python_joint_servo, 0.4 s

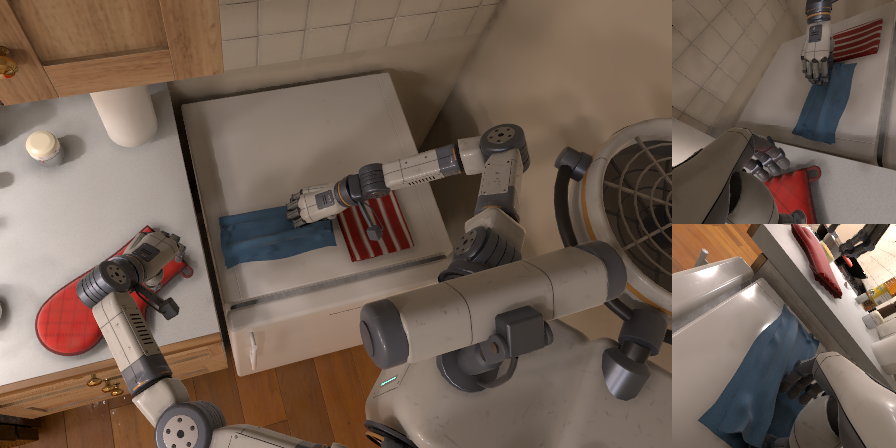R joints 17 74 -56 108 54 -21 -8, 375 -257 20, 14 -10 -98, 70 71 3, 48, tips 15 15 124, 21 78 125, 4 79 126, -13 79 121, -27 81 109. L joints 75 18 -75 48 105 -70 -65, 541 36 155, 0 1 -100, -5 100 1, 48, tips 15 -16 124, 21 -78 125, 4 -79 126, -13 -79 121, -28 -81 109. Torso joints 680. Camera 228 232 1252, 7 -38 -92, -86 -48 14
right.servo_j([0.292, 1.295, -0.979, 1.890, 0.949, -0.363, -0.138])
right.gripper.move(0.048)
right.move_thumb(0.015, 0.015, 0.124)
right.move_index(0.021, 0.078, 0.125)
right.move_middle(0.004, 0.079, 0.126)
right.move_ring(-0.013, 0.079, 0.121)
right.move_little(-0.027, 0.081, 0.109)
left.servo_j([1.306, 0.312, -1.312, 0.846, 1.838, -1.219, -1.126])
left.gripper.move(0.048)
left.move_thumb(0.015, -0.016, 0.124)
left.move_index(0.021, -0.078, 0.125)
left.move_middle(0.004, -0.079, 0.126)
left.move_ring(-0.013, -0.079, 0.121)
left.move_little(-0.028, -0.081, 0.109)
torso.move(0.680)

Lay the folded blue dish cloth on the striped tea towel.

right.servo_j([0.244, 1.293, -0.948, 1.933, 0.842, -0.379, -0.040])
right.move_middle(0.004, 0.078, 0.125)
left.move_little(-0.027, -0.081, 0.109)
